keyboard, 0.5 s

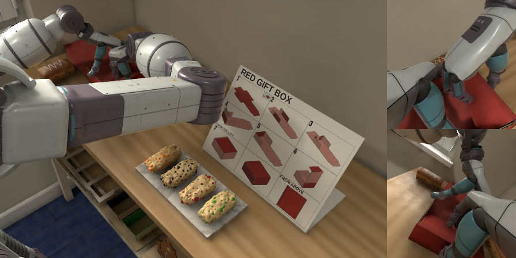R -272 876 1220, -9 99 11, -58 -14 80, 53, tips 20 6 153, 30 73 155, 4 87 160. L -305 876 1273, 7 98 -16, -81 -3 -58, 119, tips 22 38 135, 30 -154 136, 6 -154 137. Base. Camera 938, 0 68 73, 100 0 0

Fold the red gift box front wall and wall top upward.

R> d5 f6 s6 k1 l1 x17 thumb 0 4 0 index 0 0 -1 middle 1 -19 -6 L> d1 r1 middle 0 1 0
